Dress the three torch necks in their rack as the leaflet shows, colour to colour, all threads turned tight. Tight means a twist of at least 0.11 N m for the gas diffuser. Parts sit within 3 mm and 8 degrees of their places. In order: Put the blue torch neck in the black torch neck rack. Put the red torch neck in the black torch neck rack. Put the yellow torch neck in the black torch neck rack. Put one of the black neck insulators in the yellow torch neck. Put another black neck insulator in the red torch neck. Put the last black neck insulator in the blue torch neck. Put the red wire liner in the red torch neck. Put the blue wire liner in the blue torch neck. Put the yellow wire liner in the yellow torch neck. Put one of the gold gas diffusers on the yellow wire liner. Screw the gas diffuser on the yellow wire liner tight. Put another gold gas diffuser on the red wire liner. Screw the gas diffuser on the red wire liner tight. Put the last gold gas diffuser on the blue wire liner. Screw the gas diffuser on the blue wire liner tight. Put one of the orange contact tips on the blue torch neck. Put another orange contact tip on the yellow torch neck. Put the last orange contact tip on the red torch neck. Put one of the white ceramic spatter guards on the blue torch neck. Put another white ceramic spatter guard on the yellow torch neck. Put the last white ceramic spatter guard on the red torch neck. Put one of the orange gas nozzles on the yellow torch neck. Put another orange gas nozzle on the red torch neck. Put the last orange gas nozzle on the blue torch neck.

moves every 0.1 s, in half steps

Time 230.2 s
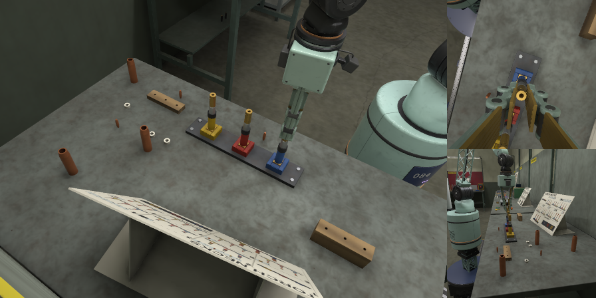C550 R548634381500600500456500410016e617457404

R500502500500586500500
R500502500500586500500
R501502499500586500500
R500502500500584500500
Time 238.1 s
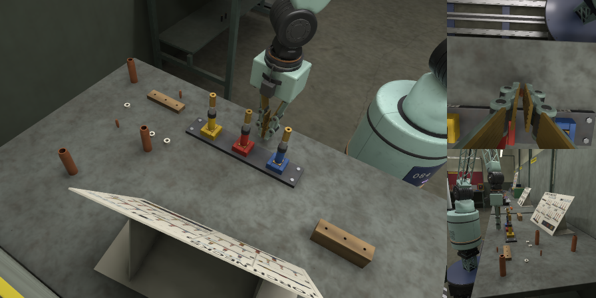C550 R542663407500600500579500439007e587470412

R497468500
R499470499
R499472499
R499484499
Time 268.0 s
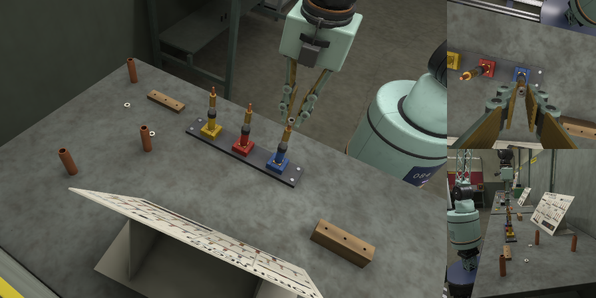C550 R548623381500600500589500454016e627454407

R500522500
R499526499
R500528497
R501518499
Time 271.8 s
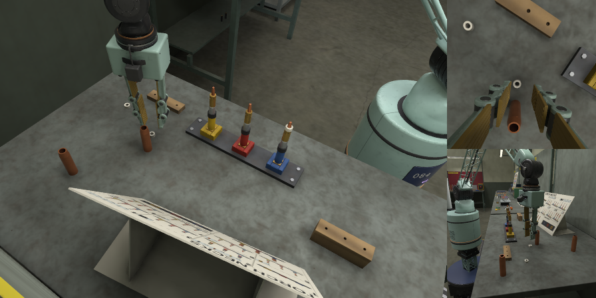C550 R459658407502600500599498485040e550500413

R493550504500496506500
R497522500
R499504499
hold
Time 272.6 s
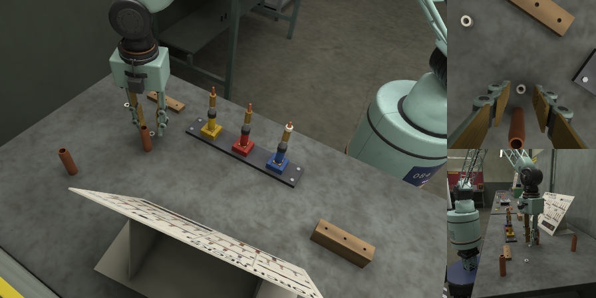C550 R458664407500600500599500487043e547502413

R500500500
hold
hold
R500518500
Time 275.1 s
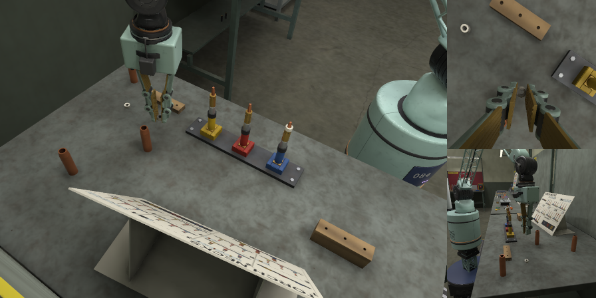C550 R467649408498600500599502487016e558491414

R578410503
R579408505
R578412503
R578414503
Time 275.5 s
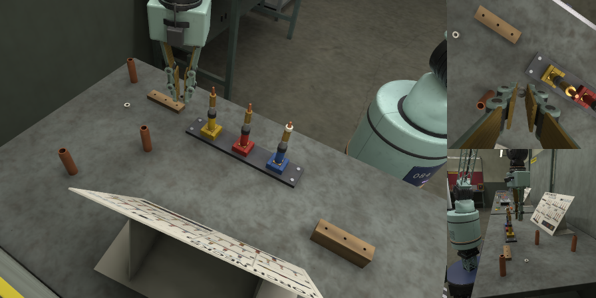C550 R483631408497600500599503487016e577476415

R579420505
R583434509
R580466509
R565496507
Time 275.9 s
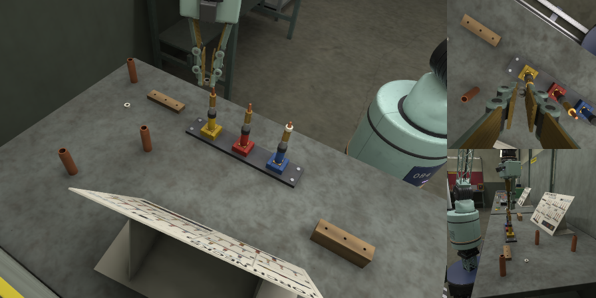C550 R499620410498600500599502487016e594465416

R537512502
R514510501
hold
hold
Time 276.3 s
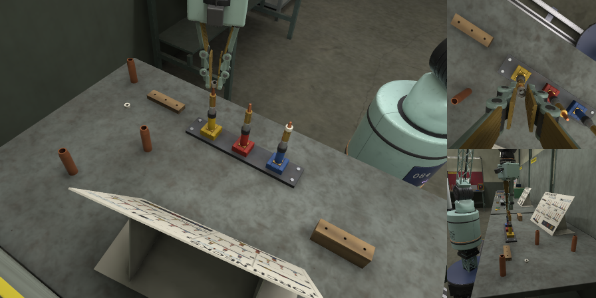C550 R502621410500600500599500487016e596465416

hold
R497508500
R496514498
R497518497
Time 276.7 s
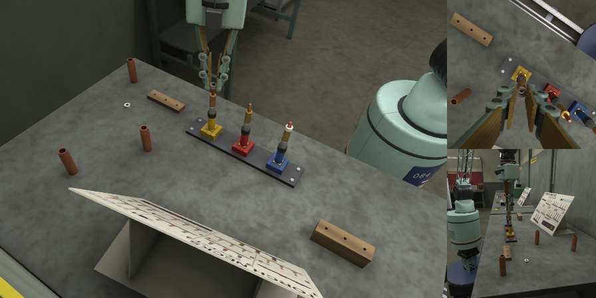C550 R502623410500600500599500487016e595466416

R500518497
R501524499
R500530500
R500520500
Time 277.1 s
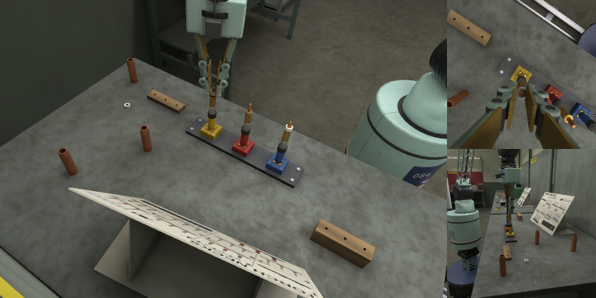C550 R502628410500600500599500487016e592467416

R500508500
hold
R501500501
hold
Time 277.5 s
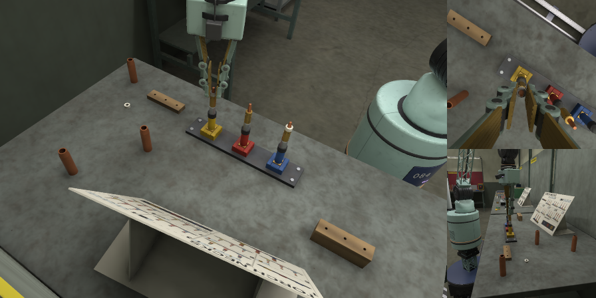C550 R502629410500600500599500487016e591467416

R500500500500500500516
hold
hold
hold
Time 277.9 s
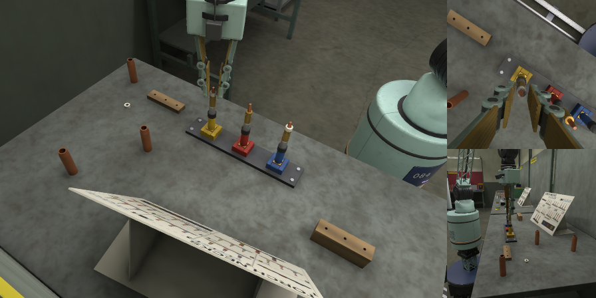C550 R502629410500600500599500487031e591467416

hold
hold
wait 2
R500466500
R494434502
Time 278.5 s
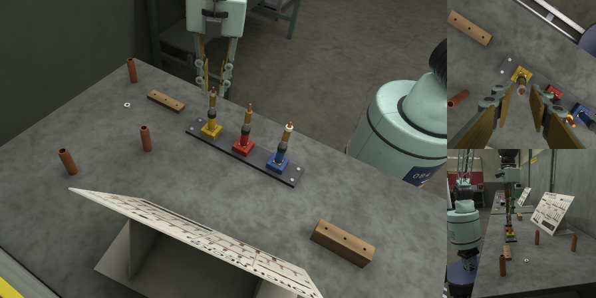C550 R502625410500600500599500487032e593467416

R469426514500498500500
R438452526499494499504
R410494537500492497500
R401528542499490499500
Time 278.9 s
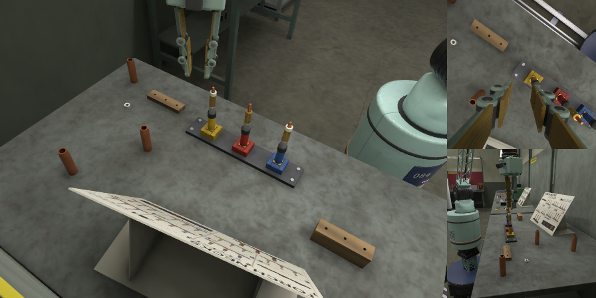C550 R489617415500600500600500491036e590468418

R400558541500490500500
R404570540501490501500
R408572538501490504500
R408574538501490504500
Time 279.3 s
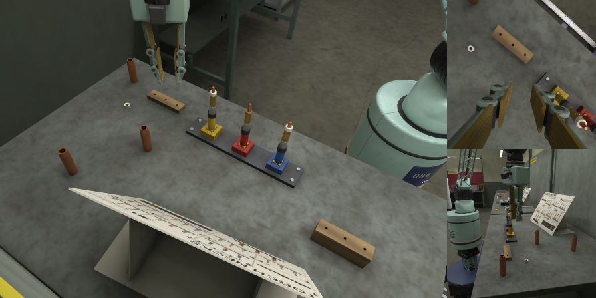C550 R469630423502600499600498498036e570481422

R410574540501490504503
R410574537501490504500
R413576537501490507500
R416576537501490507500
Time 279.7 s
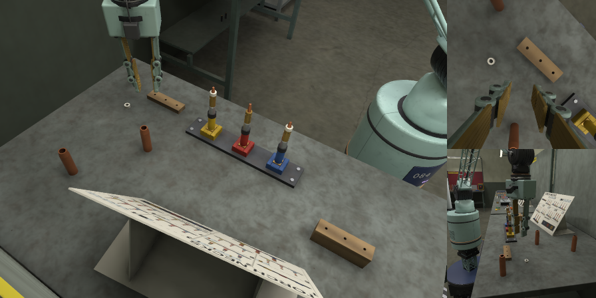C550 R452645431502600499600498506039e552497426

R416578537501490507500
R416576537500490506500
R430570530501492504500
R449562521502494506500
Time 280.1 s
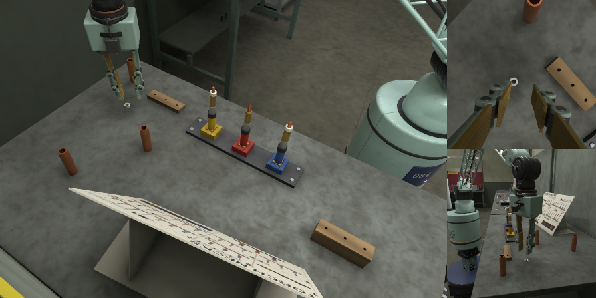C550 R437659437503600499599497512039e538514430

R474542510501496507503
R489522502
hold
R499502499501500504496
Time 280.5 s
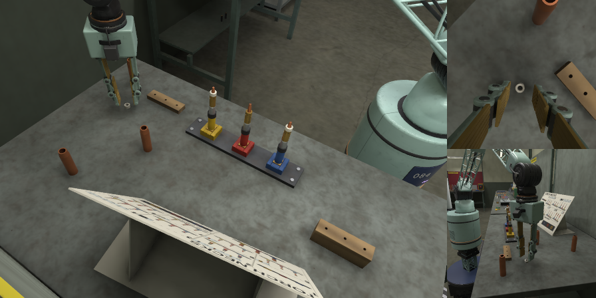C550 R434664438501600499599500513042e535518431

R500500503501500501500
hold
hold
hold
R496518498
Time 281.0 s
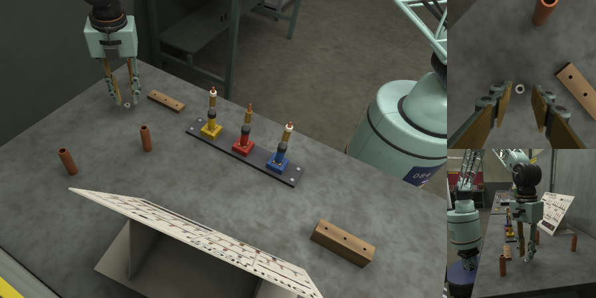C550 R434664438500600500599500513038e535518431

R492532497500500500462
R493530498
R497510500
hold
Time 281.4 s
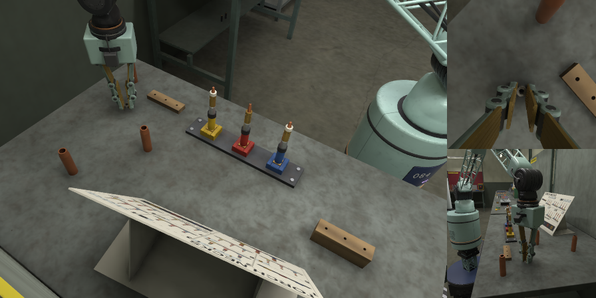C550 R433668438500600500599500513016e533521431

hold
hold
hold
R500488500
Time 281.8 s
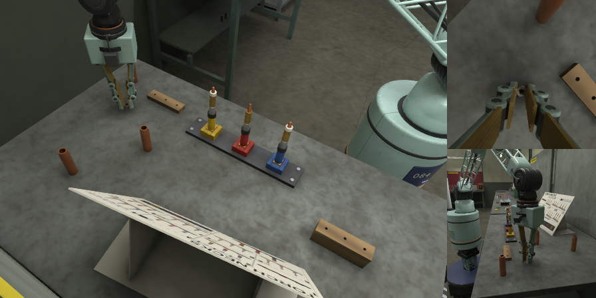C550 R433668438500600500599500513016e533521431

R499478501
R499468501
R497470500
R499470499
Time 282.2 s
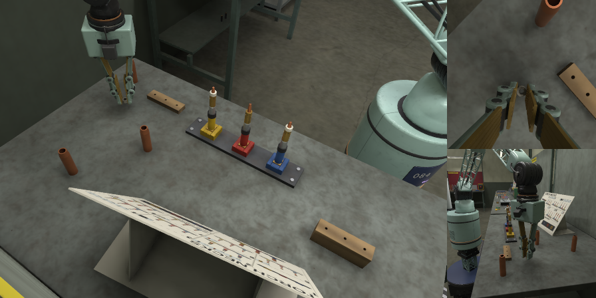C550 R433662438500600500599500513016e535518431

R499474499
R500486500
hold
hold
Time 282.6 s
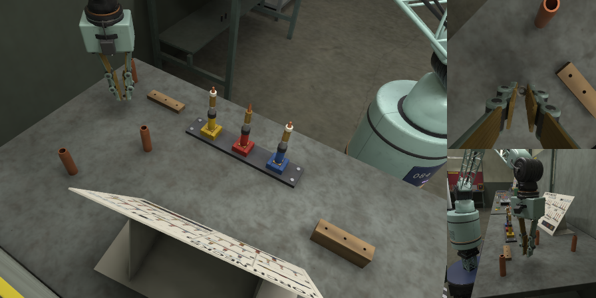C550 R433660438500600500599500513016e536517430

R500500500
R504496499
R528478489
R555458475
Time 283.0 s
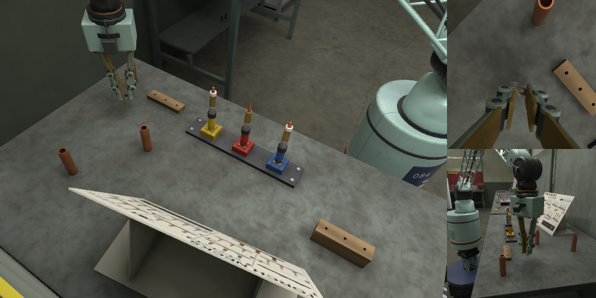C550 R436657436500600500599500513016e537515430

R577442466
R586440461
R589440456
R591438452
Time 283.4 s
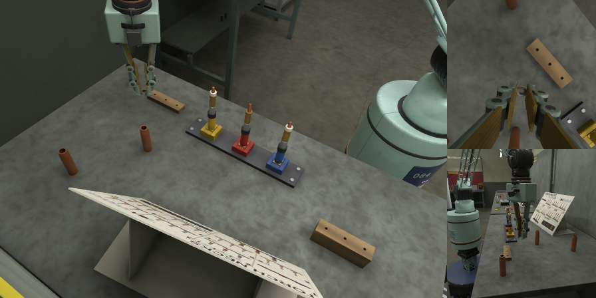C550 R454645428498600500599502513016e552497425

R591438454
R590438457
R592436462
R593434463
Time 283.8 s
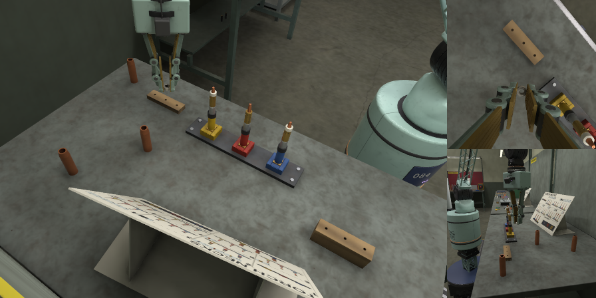C550 R472632419498600500599502513016e569482421

R590432457
R586436453
R592452450
R598468451
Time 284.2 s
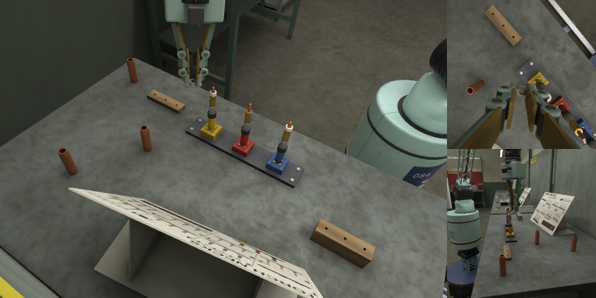C550 R491621410498600500599502513016e587470416

R604482448
R606490448
R606498448
R604500451
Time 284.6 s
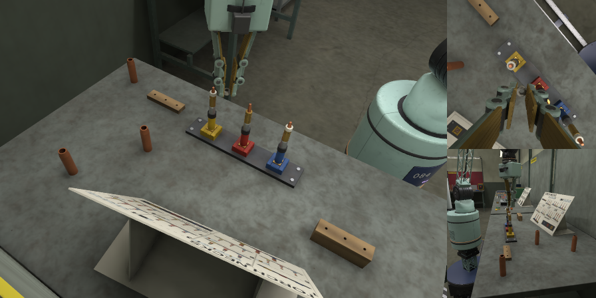C550 R512619399498600501599502513016e603461412

R590504457
R573508470
R541510483
R514510495
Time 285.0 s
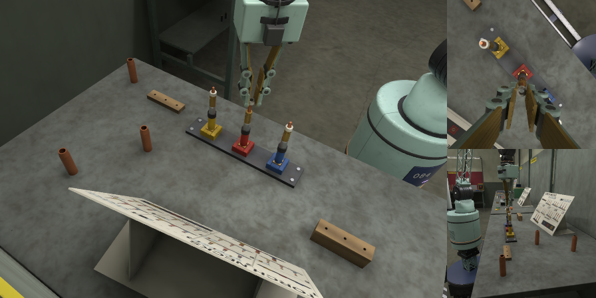C550 R525621394499600500599501513016e613458410

hold
hold
R500500500
hold
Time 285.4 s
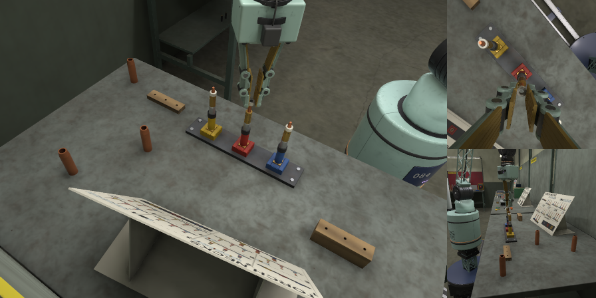C550 R525621394500600500599500513016e611458411

hold
R500502503
R500506506
R500506506
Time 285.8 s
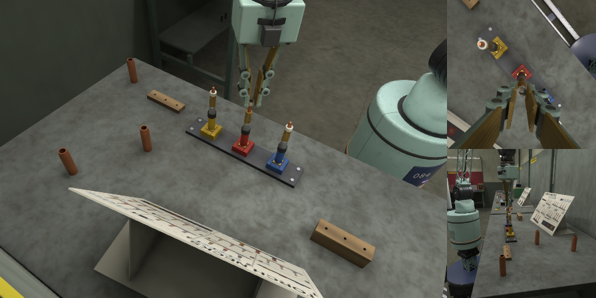C550 R525622395500600500599500513016e611458411

R500504506
R500506503
R501514501
R500520500
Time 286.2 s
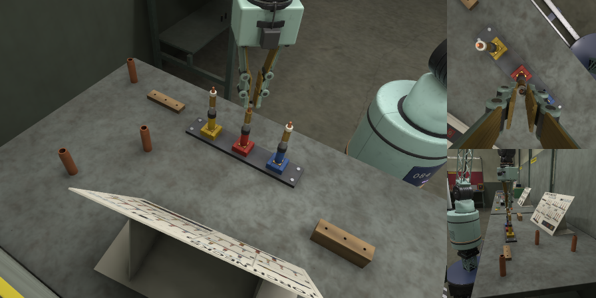C550 R525624395500600500599500513016e610459411

R499520501
R501522501
R503524500
R503516500
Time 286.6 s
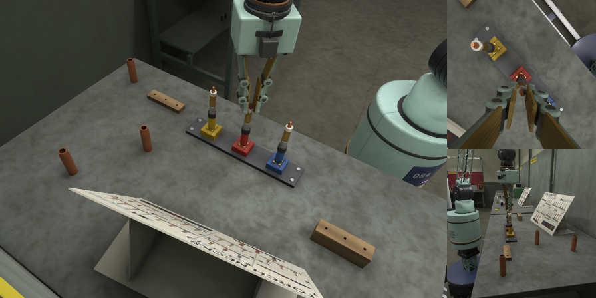C550 R525629395500600500599500513016e607460410

R500506500
hold
hold
hold
R500504500500500500516
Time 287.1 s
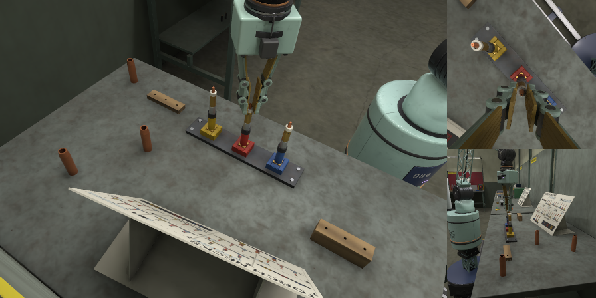C550 R525629396500600500599500513016e607460410

hold
hold
hold
hold
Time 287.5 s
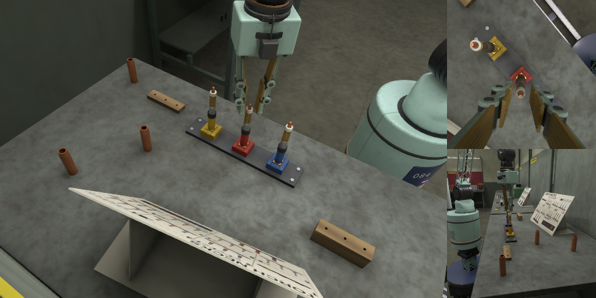C550 R525629396500600500599500513032e607460410

hold
hold
hold
R500468500
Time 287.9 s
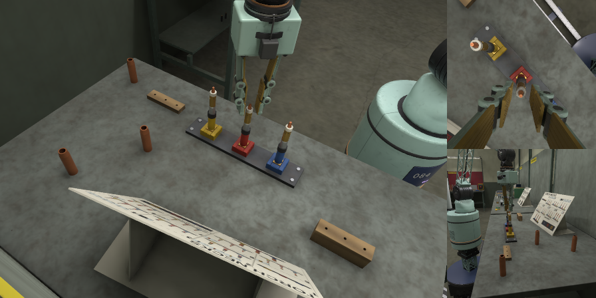C550 R525629396500600500599500513032e607460410

R494440502
R467438524
R433466548500500500505
R412494567
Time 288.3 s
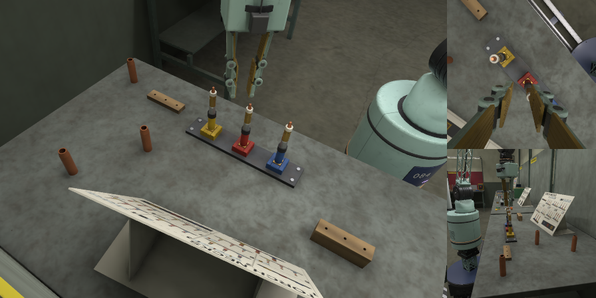C550 R516619402500600500599500513032e609459413

R415506573501500499503
R413514574
R412516576501500501504
R410520577
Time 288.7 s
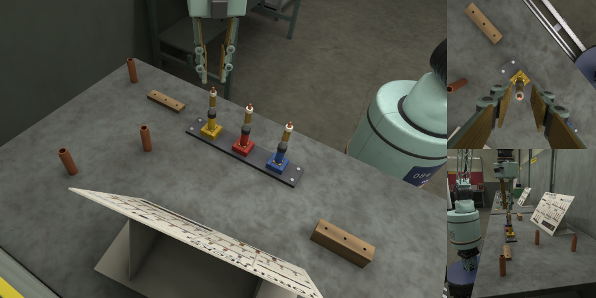C550 R499621417501600499599499513035e595465419

R412526576
R412528573
R411528571504500504503
R412528570
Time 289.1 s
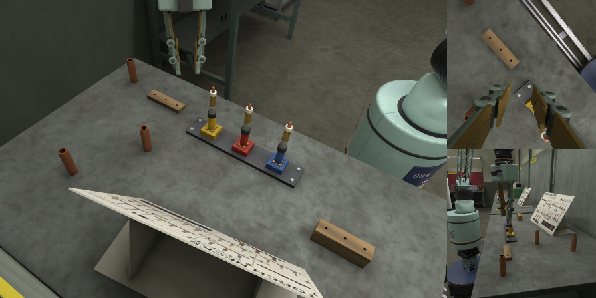C550 R481626431502600499599498513039e579474426

R415528567
R415528564
R414530563
R414532566
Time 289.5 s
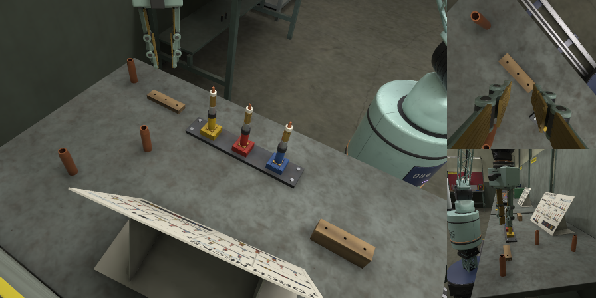C550 R464631444502600499599498513039e565485432

R414532571501500504504
R412532573
R414532571501500504505
R415534567
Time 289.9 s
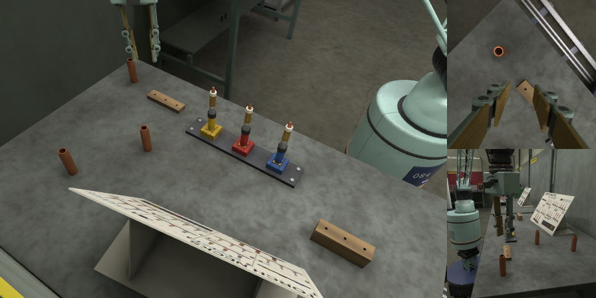C550 R447637459502600498599498513044e551499441

R418532565
R430530557
R446524545
R470516529
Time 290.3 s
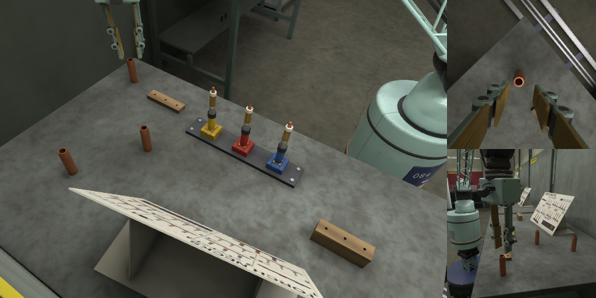C550 R434642469502600498599498513044e541513448

R488512513
R500508503
hold
hold
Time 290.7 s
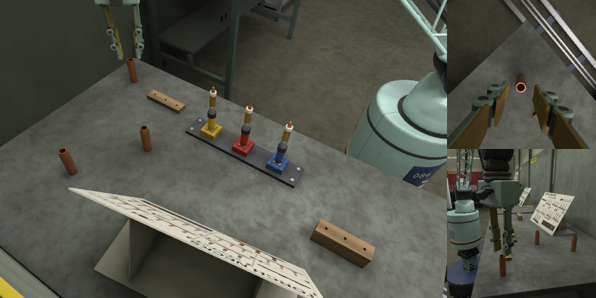C550 R434644470500600499599500513044e540514448

hold
R497528503
R495556507
R497576505
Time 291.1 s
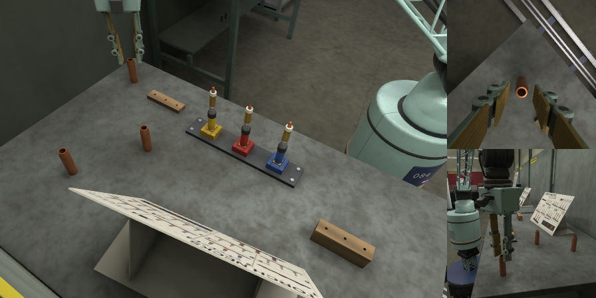C550 R433651471501600499599500513044e539516449

R500564503
R500538500501500501500
hold
hold
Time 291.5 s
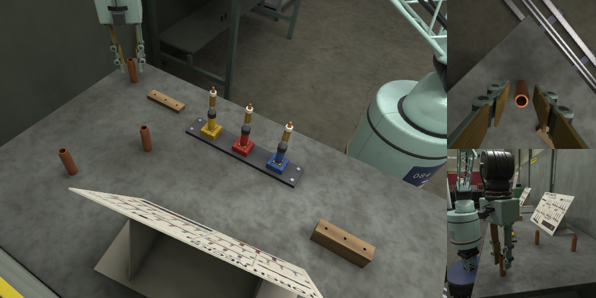C550 R433658471500600500599500513044e536520449

R500498500501500501460
R500500500500500500460
R500500500500500500460
R500500500500500500466
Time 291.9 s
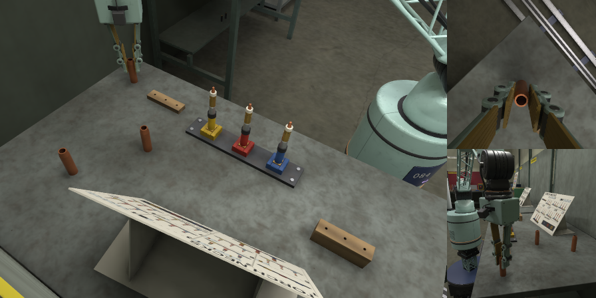C550 R433658471500600500599500513024e536520449

hold
hold
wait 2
R500490500
R500478500
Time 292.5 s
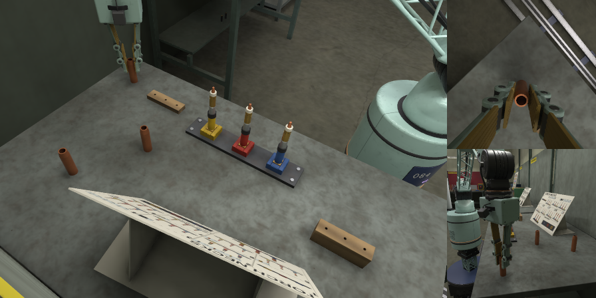C550 R433657471500600500599500513024e536520449

R500468500
R500470500
R500470500
R500472500
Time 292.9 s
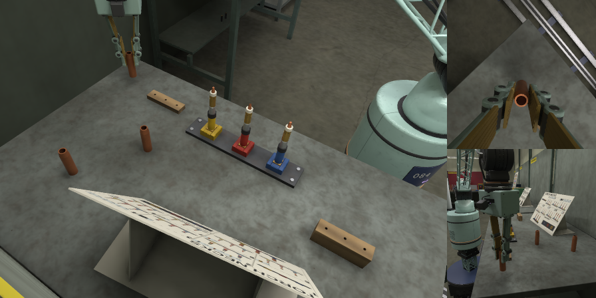C550 R433651471500600500599500513024e538517449

R500480500
hold
hold
R523484477
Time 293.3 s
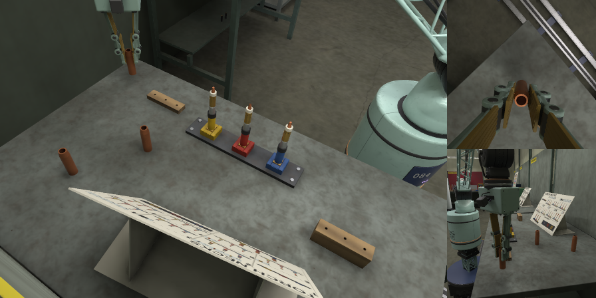C550 R433649471500600500599500513024e539516449

R548468455
R572450436
R581448431
R582446424
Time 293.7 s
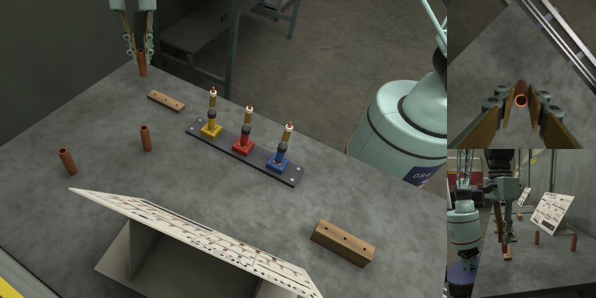C550 R448640458498600501599502513024e550501442

R580444424
R579446427
R581448431
R579450432
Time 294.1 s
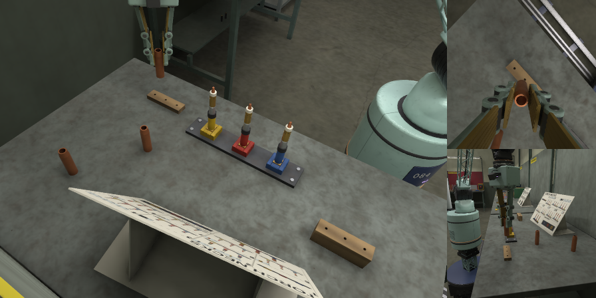C550 R464629443498600501599502513024e565486433

R576448432
R578448431
R581446431
R582446433
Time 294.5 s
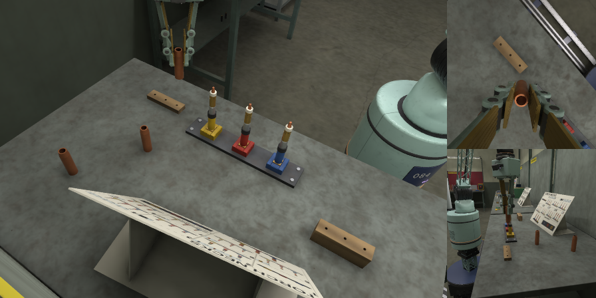C550 R480619429498600501599502513024e580474425

R582444433
R581448431
R578458428
R568480435
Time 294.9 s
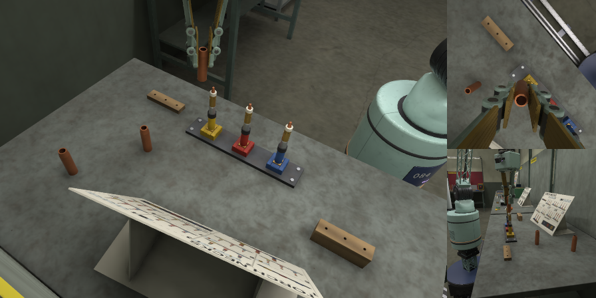C550 R496609415498600501599502513024e597464419

R551502449
R527520473
R509526492
R499520501
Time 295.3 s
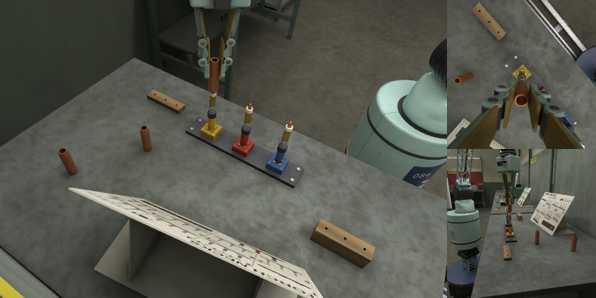C550 R501613410500600500599500513024e600463416

R498510504
hold
R500500500
hold
